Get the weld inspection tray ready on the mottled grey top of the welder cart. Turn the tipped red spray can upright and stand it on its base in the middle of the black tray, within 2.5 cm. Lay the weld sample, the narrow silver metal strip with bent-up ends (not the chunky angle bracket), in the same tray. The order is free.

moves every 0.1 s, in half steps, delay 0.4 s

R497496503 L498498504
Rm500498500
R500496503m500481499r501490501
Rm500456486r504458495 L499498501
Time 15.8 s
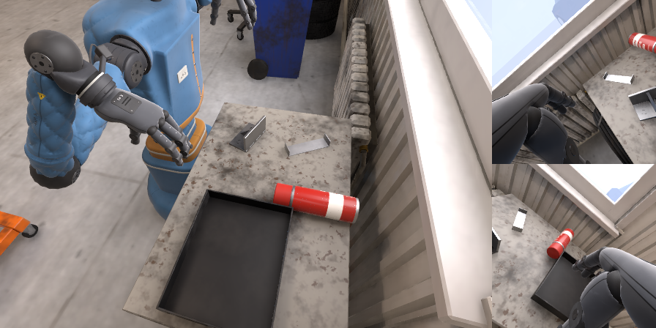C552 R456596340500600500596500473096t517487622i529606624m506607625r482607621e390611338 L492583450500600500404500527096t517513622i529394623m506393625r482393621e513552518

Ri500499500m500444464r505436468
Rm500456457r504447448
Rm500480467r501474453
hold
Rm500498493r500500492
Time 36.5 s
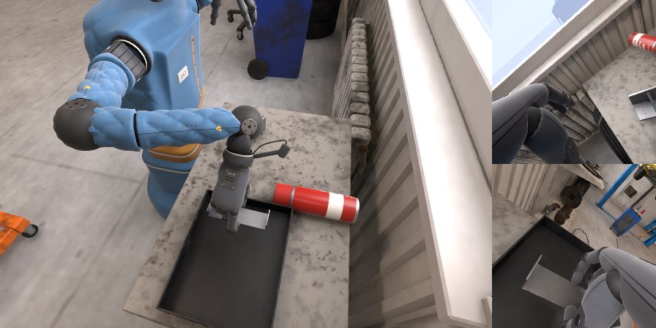C552 R494637316499600498459498409021t517521608i526570609m506545564r486543557e426577336 L492583450500600500404500527096t517513622i529394623m506393625r482393621e513552518

hold
hold
hold
hold
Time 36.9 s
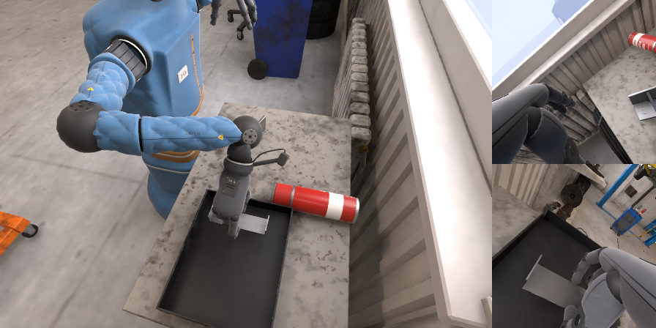C552 R494642316499600498459498409021t517521608i526570609m506545564r486543557e427578336 L492583450500600500404500527096t517513622i529394623m506393625r482393621e513552518

hold
R499494501
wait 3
R498506504
R499516501
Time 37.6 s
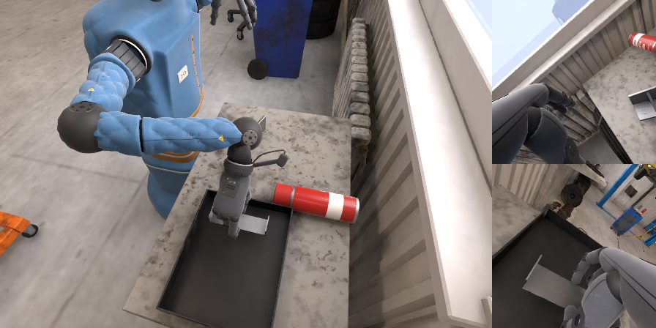C552 R494643316499600498459497409021t517521608i526570609m506545564r486543557e427578336 L492583450500600500404500527096t517513622i529394623m506393625r482393621e513552518

R500522503e509518498 Le503504500
R500524506
R498524504
R500518503
R500516500500500500500
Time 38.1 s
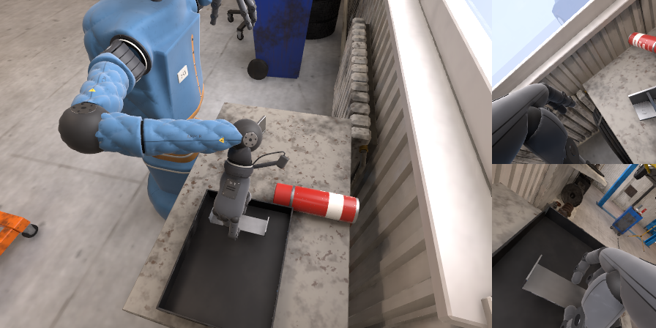C552 R494645316499600498459497409021t517521608i526570609m506545564r486543557e428579336 L492583450500600500404500527096t517513622i529394623m506393625r482393621e513552518

R500514500
R499510501
R498506504
R498504504
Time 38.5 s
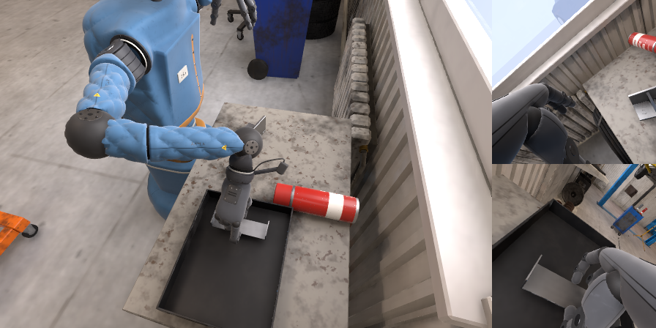C552 R494651317499600498459497409021t518521608i526570609m506545564r486543557e429582335 L492583450500600500404500527096t517513622i529394623m506393625r482393621e513552518

R498504504
R498502504
R500500503
hold
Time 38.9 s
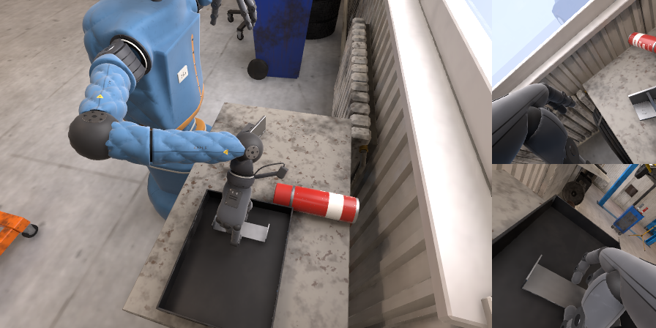C552 R494654316499600498459498409021t518521608i526570609m506545564r486543557e429583336 L492583450500600500404500527096t517513622i529394623m506393625r482393621e513552518

hold
Rt501505498i500495498
R497496503t500502500i500498500
Rt500499500i500501500
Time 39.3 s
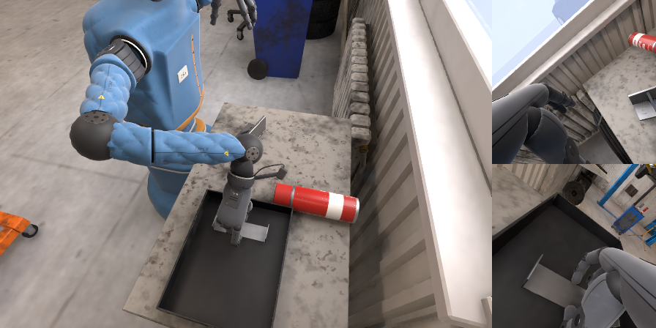C552 R494655317499600498459498409021t518521608i526570609m506545564r486543557e430584336 L492583450500600500404500527096t517513622i529394623m506393625r482393621e513552518

R497494503t500498500i500501500
Rt500497500i500503500
R499494501t500495500i501506500m500499503r500499503
Ri501506500m500500506r500499505
R499494501m500500506r500499505
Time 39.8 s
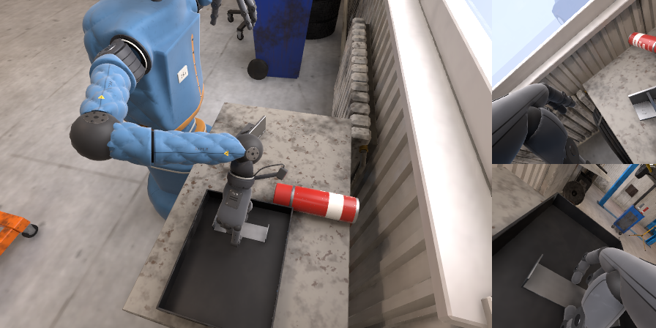C552 R494655317499600498459498409021t518521608i526571610m506545564r486543557e430584336 L492583450500600500404500527096t517513622i529394623m506393625r482393621e513552518

R499488501m500500506r500499506
R499478501m500499505r500499505
R499468501m500499504r500499504
R499458501m500500503
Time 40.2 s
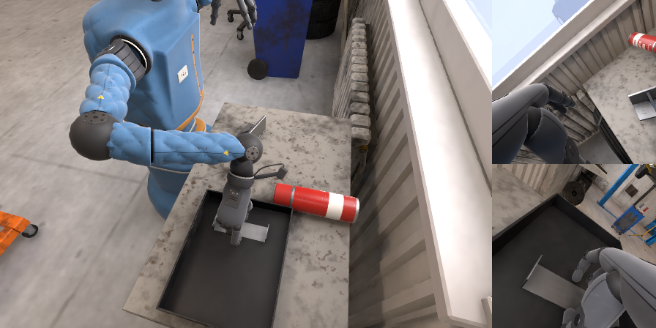C552 R494655317499600498459498409028t517516608i527576610m506544566r487542559e430584336 L492583450500600500404500527096t517513622i529394623m506393625r482393621e513552518

R499448501
R497442503500498500500t500497503i500503503m500500501r500500501
R500440503500490500500t499495506i500505506e493480501 Le501502501
R504442502500482500500t500497502i500502502
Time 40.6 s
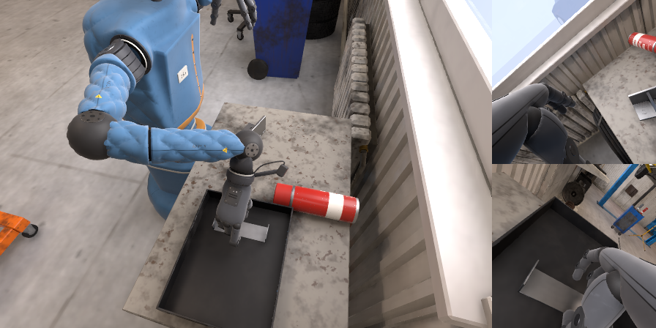C552 R494651316499600498459498409029t517515608i527578610m506544573r487541565e429583335 L492583450500600500404500527096t517513622i529394623m506393625r482393621e513552518

R505446503499474501500t500494507i500506507
R505454503499472501500t500494508i500504507
R504472502500482500500
Ri500502504
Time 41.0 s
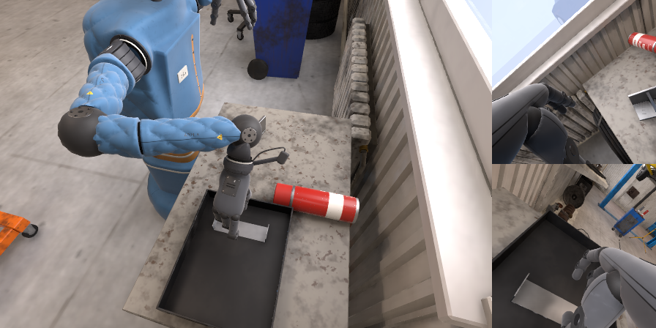C552 R494640316500600498462498407033t517513611i527581613m506544575r487540567e426580335 L492583450500600500404500527096t517513622i529394623m506393625r482393621e513552518

Rt500499501
Ri500501501
hold
Rt500498501i500503501m500500504r500500501
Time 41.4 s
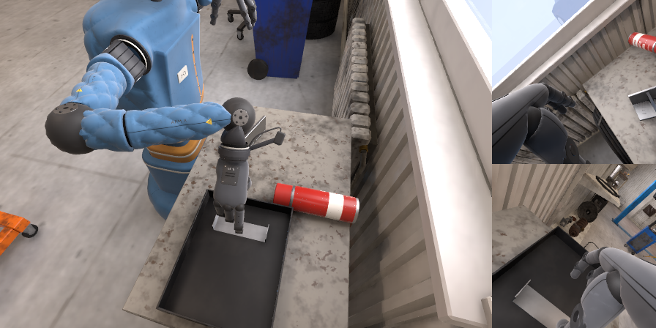C552 R495631317499600497478497402042t517507618i527586620m506544575r487540567e422578335 L492583450500600500404500527096t517513622i529394623m506393625r482393621e513552518

Rt500494502i501507502m500502520r500499513
Rt500487502i501511502m500522541r500508537
Rt501486501i501514500m500555544r497544552
Rt501489500m500554529r495561542
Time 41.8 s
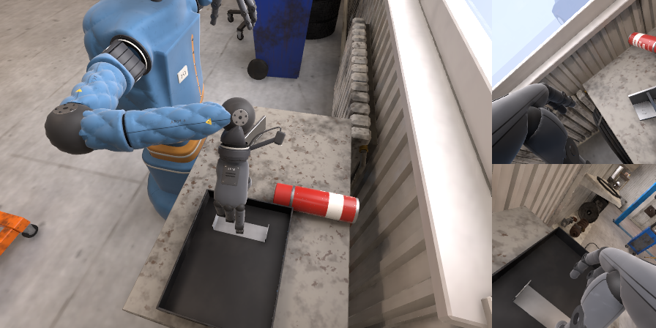C552 R496631316499600498479498402044t517505620i527587622m506544575r487540567e422578335 L492583450500600500404500527096t517513622i529394623m506393625r482393621e513552518

Rt500493499i501507499m500539509r496553518
Rm500520500r497531501
Rt500499500i500501500r499514497
hold
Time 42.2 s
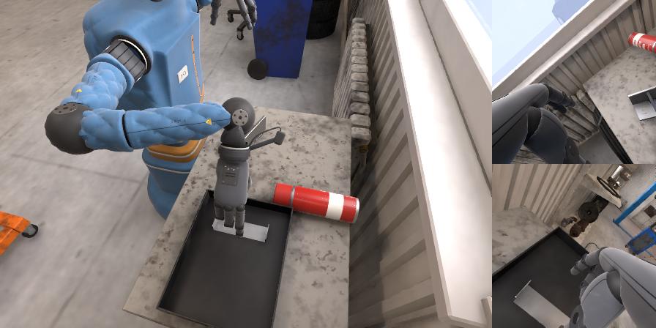C552 R496631316499600498479498402071t517494623i528599624m506563615r487548604e422578335 L492583450500600500404500527096t517513622i529394623m506393625r482393621e513552518

R500492506499490499500r500503499
R503486506499480496500
R505484509499476496500
R506486510499476496500
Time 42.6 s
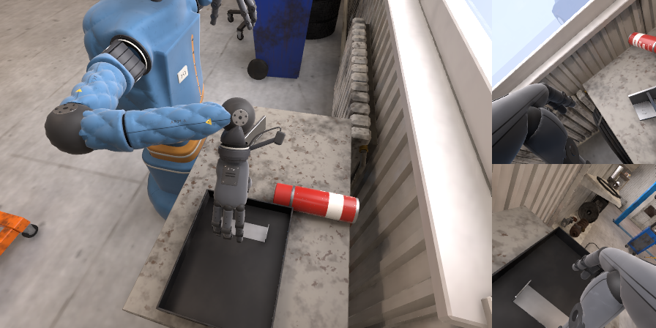C552 R496631316499600498479498402096t517487622i529607623m506605625r482604622e422578335 L492583450500600500404500527096t517513622i529394623m506393625r482393621e513552518

R508488512499474496500
R508486509497472497500
R509486510497472497500
R509486510499472496500
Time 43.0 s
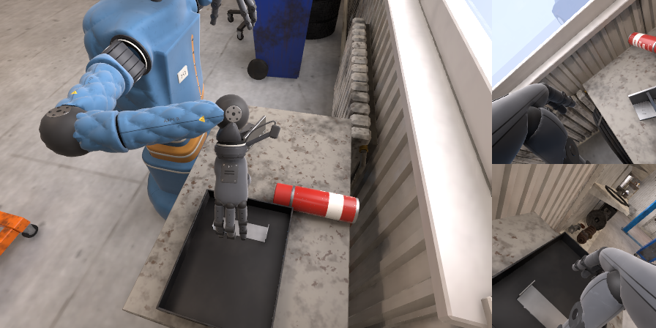C552 R497629317502600497491497400096t517487622i529606623m506607625r482607621e419579335 L492583450500600500404500527096t517513622i529394623m506393625r482393621e513552518

R508488509497470494500
R509488508496470496500
R512486511496470496500
R513488512496468496500
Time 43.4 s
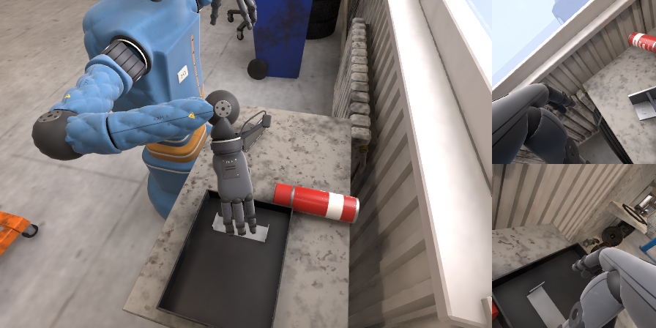C552 R499627319505600496512496401096t517487622i529606623m506607625r482607621e415581334 L492583450500600500404500527096t517513622i529394623m506393625r482393621e513552518

R512488511496468496500
R512490511496468496500
R512490513495466494500
R512492513493466495500
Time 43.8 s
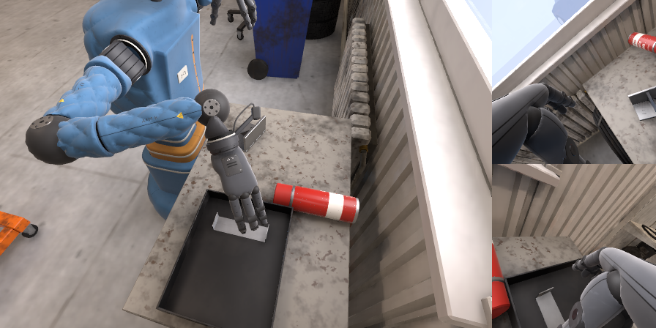C552 R502625321509599496534493406096t517487622i529606623m506607625r482607621e410584334 L492583450500600500404500527096t517513622i529394623m506393625r482393621e513552518

R511492512495466497500
R512492511495466497500
R512492511493466495500
R512492511493466495500
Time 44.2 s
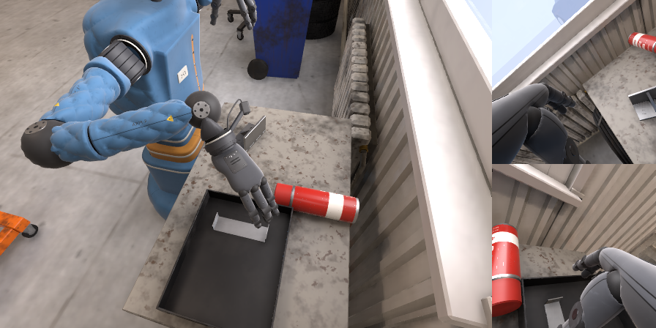C552 R505624323513599495554489416096t517487622i529606623m506607625r482607621e406587334 L492583450500600500404500527096t517513622i529394623m506393625r482393621e513552518

R515492511493464495500
R516490509492464497500
R516490512492466497500
R518492514490466495500
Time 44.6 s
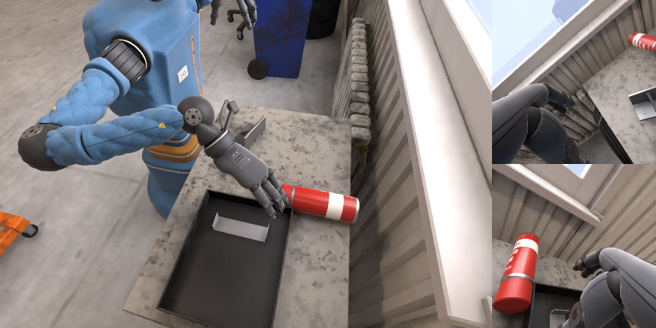C552 R508622325518598494576483437096t517487622i529606623m506607625r482607621e403589334 L492583450500600500404500527096t517513622i529394623m506393625r482393621e513552518

R516494515490464495500
R515494514492464497500e510490499
R516494512489464497500e514488498
R516496512489464497500e516488499
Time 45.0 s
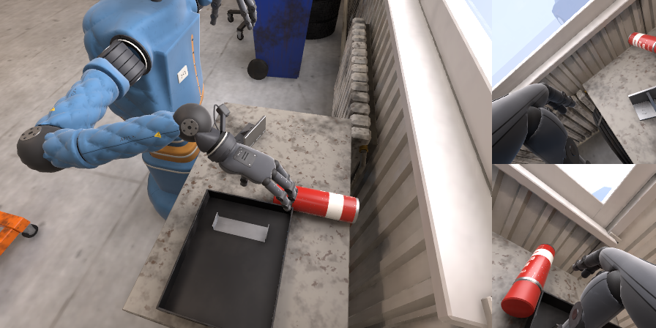C552 R512621327522597494589478461096t517487622i529606623m506607625r482607621e402590334 L492583450500600500404500527096t517513622i529394623m506393625r482393621e513552518

R515498511489466497500e517490498 Le501502501
R515496511489466497500
R516498509487466498500
R518498508487466498500
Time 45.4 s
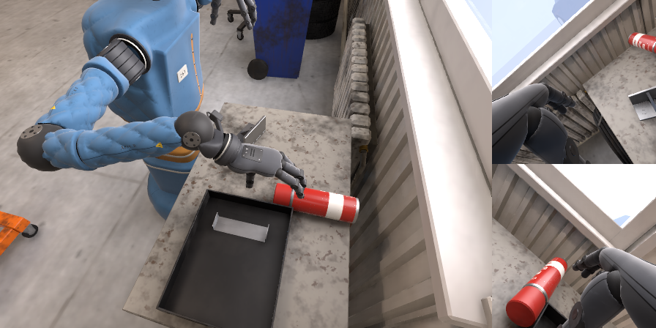C552 R516620329526596493596473488096t517487622i529606623m506607625r482607621e403588334 L492583450500600500404500527096t517513622i529394623m506393625r482393621e513552518

R516498509487466498500
R514498509487466498500
R514498509487466498500
R515500511486468496500
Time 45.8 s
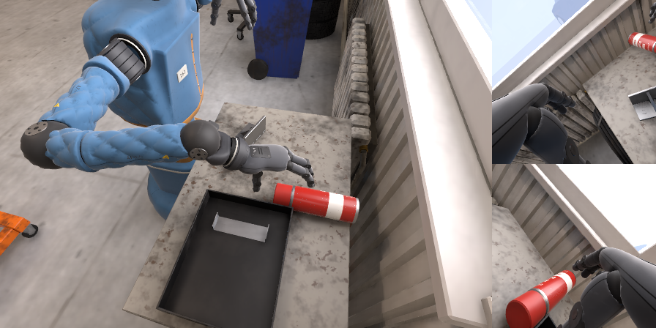C552 R520621331530595492595472516096t517487622i529606623m506607625r482607621e407586333 L492583450500600500404500527096t517513622i529394623m506393625r482393621e513552518

R515500511485468498500e535486503 Le500502500
R516500509486470499500
R517498507487470498500
R515502505487470498500
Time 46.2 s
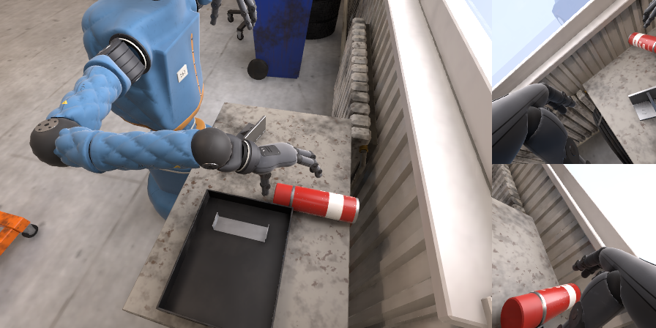C552 R524621333533594492586473543096t517487622i529606623m506607625r482607621e412585333 L492583450500600500404500527096t517513622i529394623m506393625r482393621e513552518

R514504506486472499500
R514504506486472499500
R514504504486472499500
R511504501486474499500
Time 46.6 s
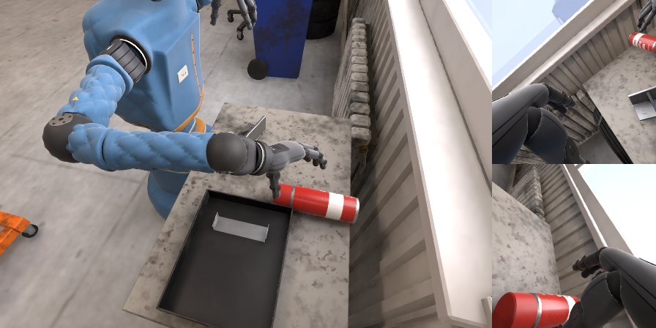C552 R528622334537592491573477564096t517487622i529606623m506607625r482607621e420583334 L492583450500600500404500527096t517513622i529394623m506393625r482393621e513551518

R508506500486474499500
R507508502486476499500
R508508503487478498500
R508508503489478499500e536496511
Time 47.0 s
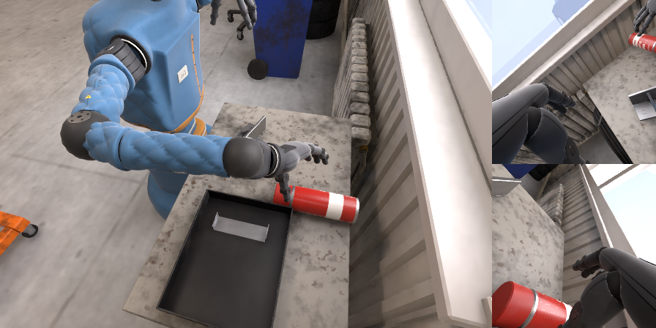C552 R532623335540591490557484581096t517487622i529606623m506607625r482607621e427583335 L492583450500600500404500527096t517513622i529394623m506393625r482393621e513551518

R507506502487478501500
R507504502489480499500
R503502503492488500500
hold
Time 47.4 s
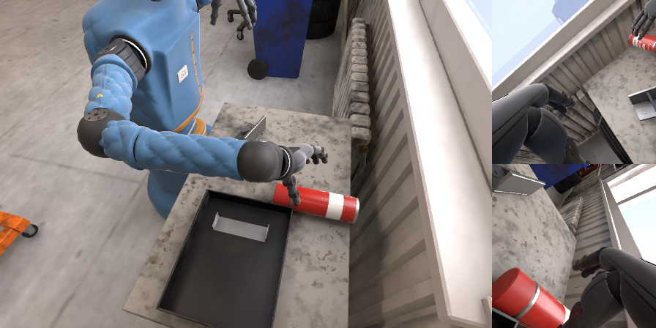C552 R534626334543589488540492591096t517487622i529606623m506607625r482607621e434583337 L492583450500600500404500527096t517513622i529394623m506393625r482393621e513551518

hold
R497496503500500500500
Rt500501500r500499500
R501502501i500499500m500499500
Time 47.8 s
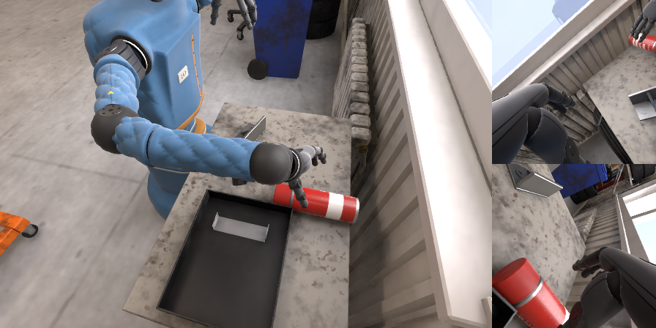C552 R536628334545588488527500596096t517487622i529606623m506607625r482607621e439583338 L492583450500600500404500527096t517513622i529394623m506393625r482393621e513552518

R506508500i500498501m500498500r500498500
R508516500
R508522500t500501501i500498501m500498500r500498500
R508526500
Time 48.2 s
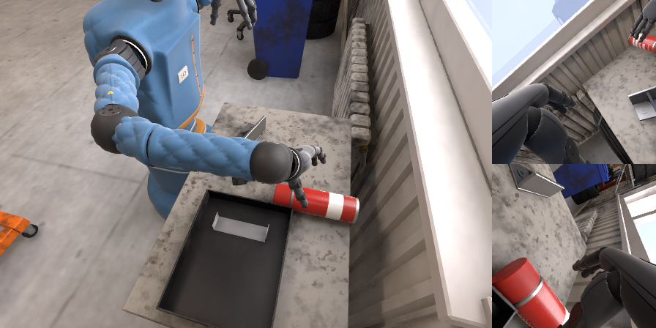C552 R536628334545588488527500596096t517488622i529606623m506607625r482607621e439582338 L492583450500600500404500527096t517513622i529394623m506393625r482393621e513552518

R509530498t500503501i500498501m500497500r500498500
R511530498
R514530498t500503501i500498500r500498500
R513530499t500504501i500498500r500498500
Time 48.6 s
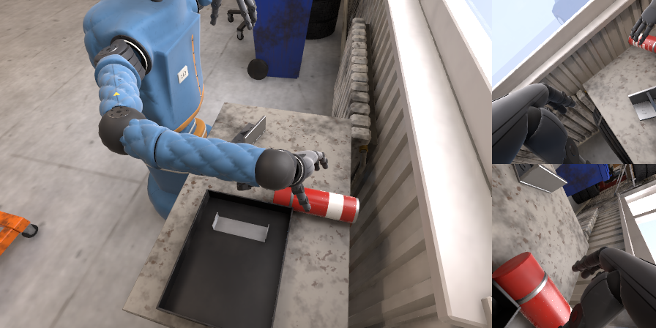C552 R538632334545589488527500596096t517488622i529604624m506605625r482604621e441584339 L492583450500600500404500527096t517513622i529394623m506393625r482393621e513552518

R507530499t500510502i500495501m500498500r500497500
R503528500t499500500i500499500m500499500
R503524500t500506501i500495501m500496500r500498500
R503518503t500497499i500500499m500498500
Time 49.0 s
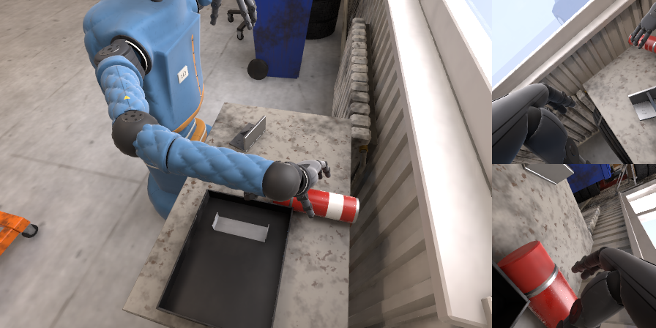C552 R541640333545589488527500596094t517492623i529601625m506602625r482602621e446588340 L492583450500600500404500527096t517513622i529394623m506393625r482393621e513552518

R503514503t500503500i500499500m500499500
R500508503t500496499i500502499
hold
hold
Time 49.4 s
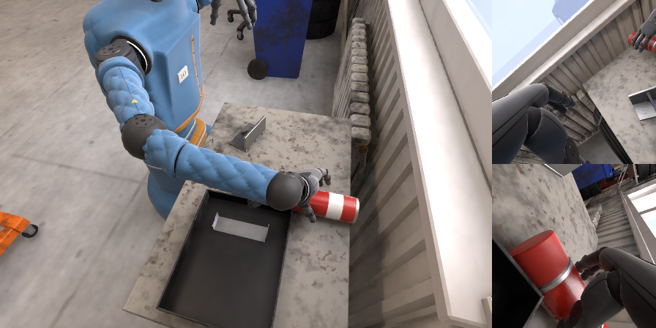C552 R543646332545589488527500596087t517496624i528598625m506601625r483600621e448592342 L492583450500600500404500527096t517513622i529394623m506393625r482393621e513552518

Ri500501500
Rt500502500i500497500m500498500r500497500
R498494504t500505500i499494500m500495500r501494500
R500494506
Rt500504500i499495500m500495500r501494500
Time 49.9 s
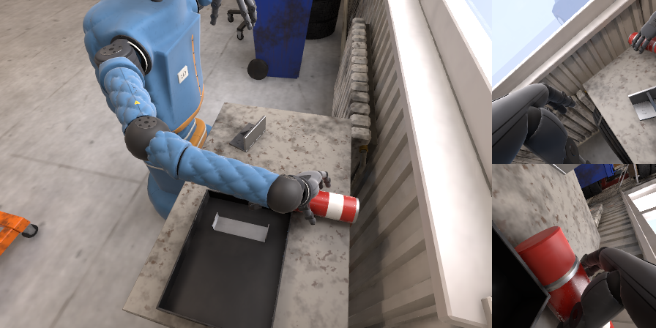C552 R543649332545588488527500596088t517494624i528598625m506600625r483599621e449593342 L492583450500600500404500527096t517513622i529394623m506393625r482393621e513552518

Rt500504500i499494500m500495500r501494500
Rm500495500r501494500
Rt500504500i499495500m500495500r500495500
Rt500503500i499495500m500495500r500495500
Rt500503500i499495500m500495500r500495500
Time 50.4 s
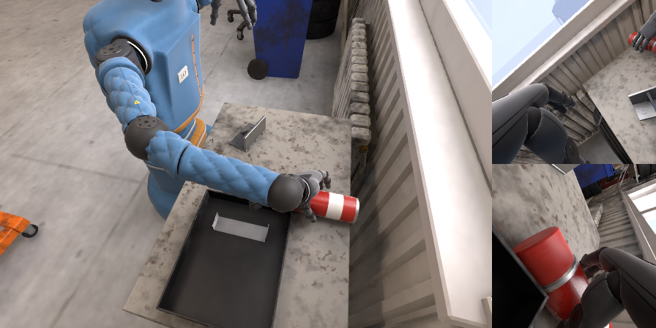C552 R543648332545588488527500596078t517499624i528592625m506595625r483593621e449593342 L492583450500600500404500527096t517513622i529394623m506393625r482393621e513552518

Rt499503500i499495500m500495500r500495500
Rt499504500i500495500m500495500r500495500
Rt500499500i500499500m500495500r500495500
Rm500495500r500495500
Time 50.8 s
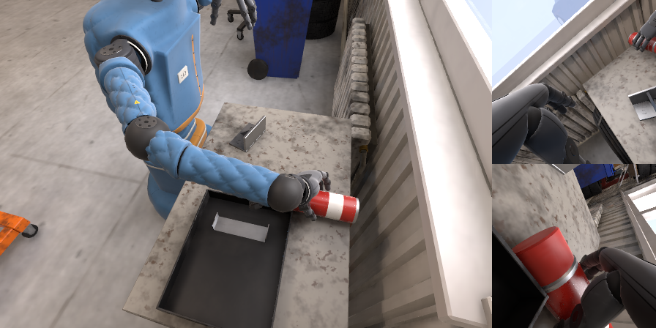C552 R543648332545588488527500596067t517504624i527586625m506589625r484586621e449593342 L492583450500600500404500527096t517513622i529394623m506393625r482393621e513552518

Rt500504500i500497500m500499500r500499500
Rt501522499i499489499m500496499r500498500
Rt502538494i498481497m500492498r500496500
Rt502543492i498478496m500489498r500495499
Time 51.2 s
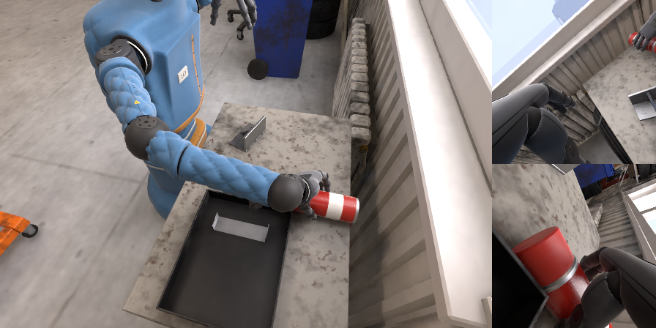C552 R543649332545588488527500596062t517505624i527582625m506583625r484581621e449593342 L492583450500600500404500527096t517513622i529394623m506393625r482393621e513552518

Rt503543490i498476495m500487497r500494499
Ri498475495
hold
hold
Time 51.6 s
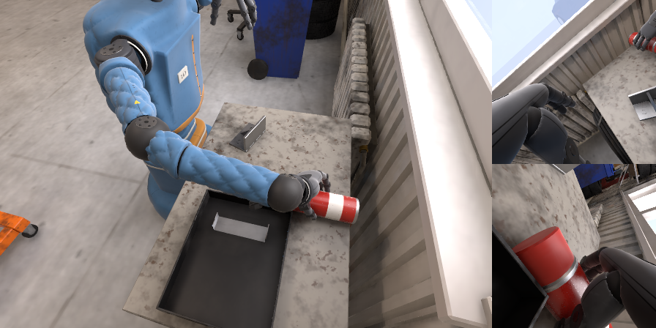C552 R543649332545588487527500596058t517507624i527581625m506582624r484580621e449593342 L492583450500600500404500527096t517513622i529394623m506393625r482393621e513552518

hold
hold
hold
R497494505
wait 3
R498490504
R497482505
R495474507
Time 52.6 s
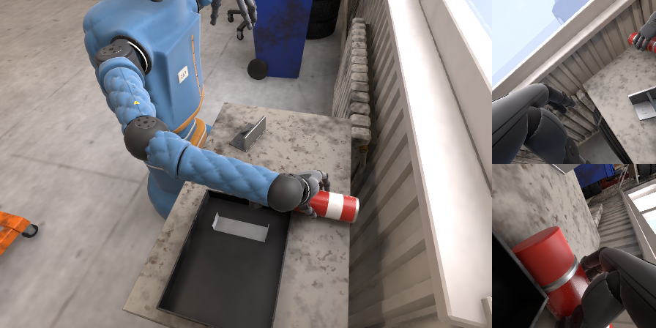C552 R543649332545588487527500596057t517508624i527580625m506582624r484580621e449593342 L492583450500600500404500527096t517513622i529394623m506393625r482393621e513552518

R494470505
R493464507
R491460505
R488458505
R488458505
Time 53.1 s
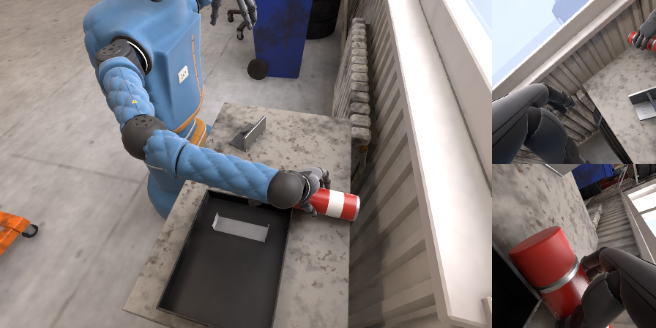C552 R543646333545588488527500596057t517508624i527580625m506582624r484580621e448592342 L492583450500600500404500527096t517513622i529394623m506393625r482393621e513552518

R484458503
R484460503
R489472502
hold
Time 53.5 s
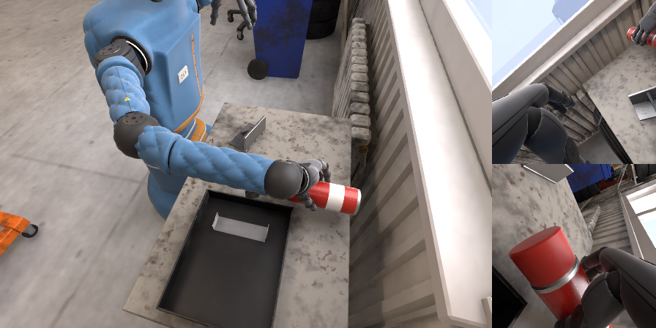C552 R542639333545588488527500596057t517508624i527580625m506582624r484580621e446589340 L492583450500600500404500527096t517513622i529394623m506393625r482393621e513552518

hold
hold
hold
hold
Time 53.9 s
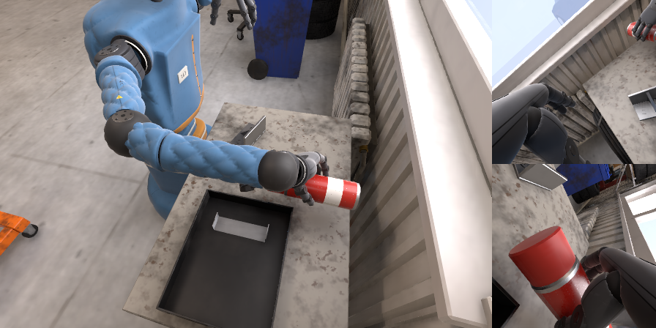C552 R539632333545588488527500596057t517508624i527580625m506582624r484580621e443587339 L492583450500600500404500527096t517513622i529394623m506393625r482393621e513552518

R494488503506504500500
R492482500511510503500
R490478498512512505500
R490478498514512504500
R487478498514514504500
R486478496515514505500
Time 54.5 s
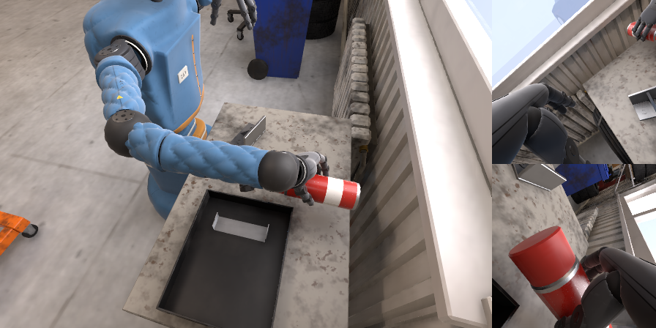C552 R539632333545589489528498596057t517508624i527580625m506582624r484580621e443587339 L492583450500600500404500527096t517513622i529394623m506393625r482393621e513552518

R486476496517514504500
R485478495518516505500
R482478495518516505500
R481476493518516505500
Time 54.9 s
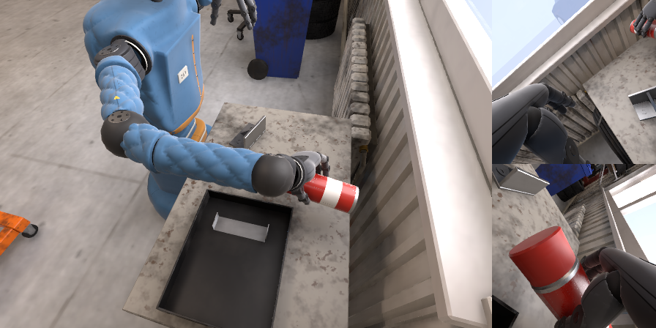C552 R537629332541591494538489592057t517508624i527580625m506582624r484580621e441586339 L492583450500600500404500527096t517513622i529394623m506393625r482393621e513552518

R479476492518516505500
R481478490519518507500
R477480489519518507500
R474482489521518505500
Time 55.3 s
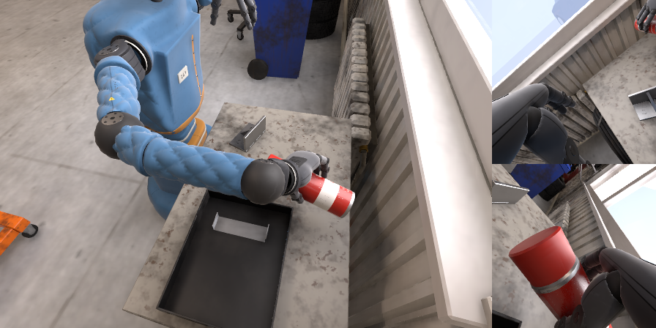C552 R534625331537593502549479585057t517508624i527580625m506582624r484580621e438586338 L492583450500600500404500527096t517513622i529394623m506393625r482393621e513552518

R474482489521518505500
R477482489521518505500
R478480487522520507500e485514498
R477480486522520507500
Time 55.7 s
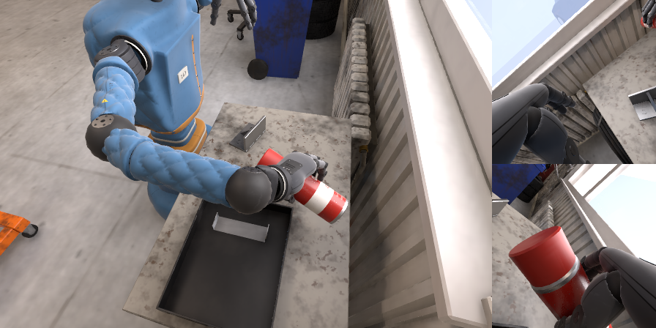C552 R530621328533594512561470574057t517508624i527580625m506581624r484580621e434587336 L492583450500600500404500527096t517513622i529394623m506393625r482393621e513552518

R475484484522520507500
R475484484522520507500
R474486483522520507500
R474486483522520507500
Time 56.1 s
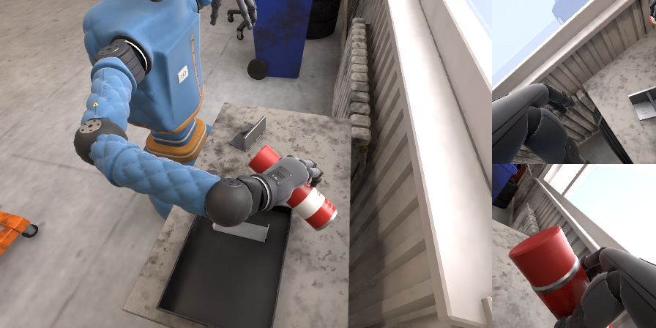C552 R525618325531592523572462558057t517508624i527580625m506581624r484580621e429588335 L492583450500600500404500527096t517513622i529394623m506393625r482393621e513551518

R473486481522520507500
R471484483522520507500
R471484483522520507500
R473484484524520506500
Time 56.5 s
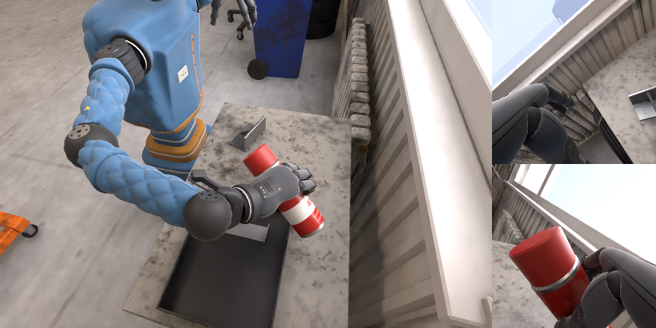C552 R520616321530589534582457539057t517507624i527580625m506581624r484580621e423590334 L492583450500600500404500527096t517513622i529394623m506393625r482393621e513551518

R474486483524522506500
R474488483522522507500
R474488483522520507500
R474490486522520507500
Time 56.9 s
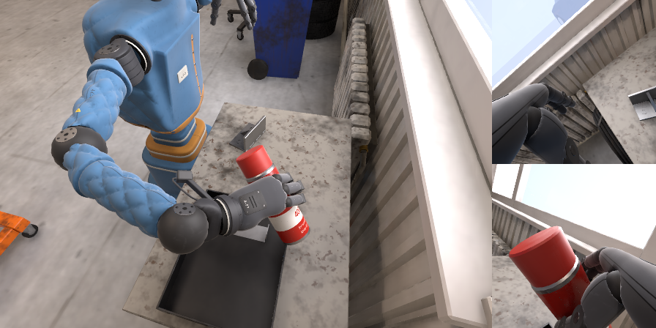C552 R514614317531584544589457518057t516507624i527580625m506581624r484580621e417590333 L492583450500600500404500527096t517513622i529394623m506393625r482393621e513551518

R473492484522520507500
R471492483522520507500
R473492484522518507500
R474494486522518507500
